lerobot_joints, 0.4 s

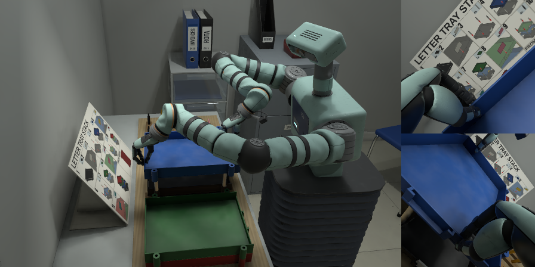R joints 106 37 -74 132 109 -124 155, 372 7 190, 2 -2 -100, 100 7 1, 0, tips 13 32 104, 16 42 105, 5 42 105. L joints 98 48 -74 75 90 -82 81, 677 142 203, 1 -3 -100, -100 -7 -1, 0, tips 13 -32 104, 18 -42 105, 3 -43 105. Torso joints 216. Base. Camera 564 1072 888, -7 -85 -53, -100 6 3
{"right_j1.pos": 106.3, "right_j2.pos": 36.7, "right_j3.pos": -73.6, "right_j4.pos": 131.6, "right_j5.pos": 108.8, "right_j6.pos": -123.8, "right_j7.pos": 154.6, "right_grip.pos": 0, "right_thumb_x.pos": 12.8, "right_thumb_y.pos": 32.1, "right_thumb_z.pos": 103.7, "right_index_x.pos": 16.1, "right_index_y.pos": 42.1, "right_index_z.pos": 104.7, "right_middle_x.pos": 4.7, "right_middle_y.pos": 42.5, "right_middle_z.pos": 105.1, "left_j1.pos": 97.9, "left_j2.pos": 48.0, "left_j3.pos": -73.7, "left_j4.pos": 75.0, "left_j5.pos": 89.8, "left_j6.pos": -81.6, "left_j7.pos": 80.7, "left_grip.pos": 0, "left_thumb_x.pos": 12.5, "left_thumb_y.pos": -32.3, "left_thumb_z.pos": 104.1, "left_index_x.pos": 17.8, "left_index_y.pos": -42.1, "left_index_z.pos": 105.5, "left_middle_x.pos": 2.8, "left_middle_y.pos": -43.2, "left_middle_z.pos": 104.7, "t1.pos": 215.6, "forward.pos": 0.0, "left.pos": 0.0, "turn_left.pos": 0.0}

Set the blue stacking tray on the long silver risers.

{"right_j1.pos": 101.1, "right_j2.pos": 48.2, "right_j3.pos": -70.7, "right_j4.pos": 139.7, "right_j5.pos": 107.7, "right_j6.pos": -123.1, "right_j7.pos": 149.7, "right_grip.pos": 1, "right_thumb_x.pos": 15.2, "right_thumb_y.pos": 51.0, "right_thumb_z.pos": 95.3, "right_index_x.pos": 16.5, "right_index_y.pos": 29.9, "right_index_z.pos": 98.9, "right_middle_x.pos": 4.3, "right_middle_y.pos": 34.7, "right_middle_z.pos": 100.7, "left_j1.pos": 100.5, "left_j2.pos": 39.4, "left_j3.pos": -74.8, "left_j4.pos": 69.6, "left_j5.pos": 89.3, "left_j6.pos": -83.3, "left_j7.pos": 84.7, "left_grip.pos": 0, "left_thumb_x.pos": 15.7, "left_thumb_y.pos": -52.0, "left_thumb_z.pos": 95.2, "left_index_x.pos": 16.0, "left_index_y.pos": -27.4, "left_index_z.pos": 98.6, "left_middle_x.pos": 3.4, "left_middle_y.pos": -38.8, "left_middle_z.pos": 102.5, "t1.pos": 216.3, "forward.pos": 0.0, "left.pos": 0.2, "turn_left.pos": 0.0}
